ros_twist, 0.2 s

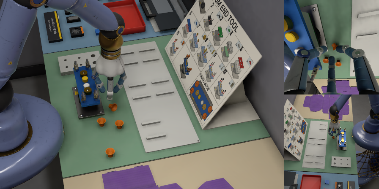R 395 86 70, -8 0 -100, 73 -68 -6, 27, tips 0 -22 147, 19 11 147, -18 11 147. Base. Camera 162 -987 1092, 22 69 -69, 95 -31 0

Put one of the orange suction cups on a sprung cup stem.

twist: {linear: {x: 0.001, y: 0.001, z: -0.038}, angular: {x: -0.05, y: 0.03, z: -0.69}}
gripper: {position: 0.027}
thumb: {thumb_x: 0.000, thumb_y: 0.000, thumb_z: 0.000}
index: {index_x: 0.000, index_y: 0.000, index_z: 0.000}
middle: {middle_x: 0.000, middle_y: 0.000, middle_z: 0.000}
cmd_vel: {linear: {x: 0.000, y: 0.000}, angular: {z: 0.00}}
